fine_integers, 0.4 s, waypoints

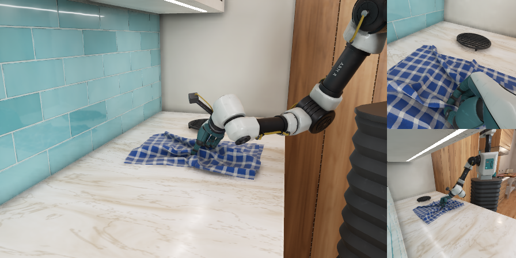R 342 -527 24, 39 -30 -87, -61 -79 0, 0, tips 16 38 121, 17 54 122, 7 43 68, -10 40 60, -21 40 54. Camera 825 321 376, -47 -84 -27, -87 49 0
34215,-52737,2397,27287,-9373,7261,0,1580,3828,12134,1681,5362,12209,672,4347,6751,-986,4001,6022,-2089,4013,5436

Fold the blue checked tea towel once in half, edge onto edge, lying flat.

34321,-52647,2466,27287,-9373,7259,0,1631,4426,12006,1726,4797,12105,676,4399,6355,-983,4120,5675,-2114,4061,5164
